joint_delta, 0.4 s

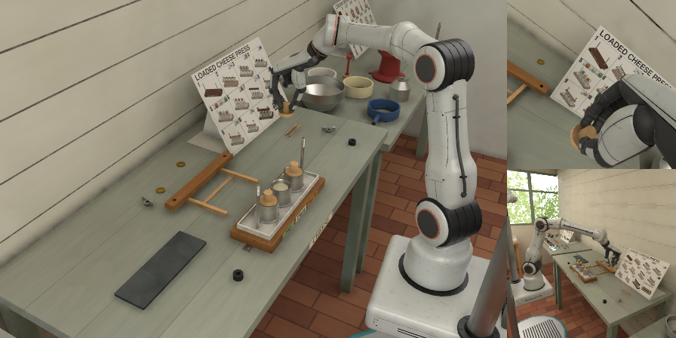R joints 40 12 90 12 55 -61, 598 -334 1033, 1 0 -100, 99 -13 1, 15, tips 22 48 176, 34 83 177, 9 84 178, -14 60 80, -31 59 72. Torso joints 419. Camera 95 1032 1772, 34 -75 -56, -91 -41 0

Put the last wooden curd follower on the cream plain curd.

R411397621467445617486t501511497i499495498m500494498r500500500l501499500
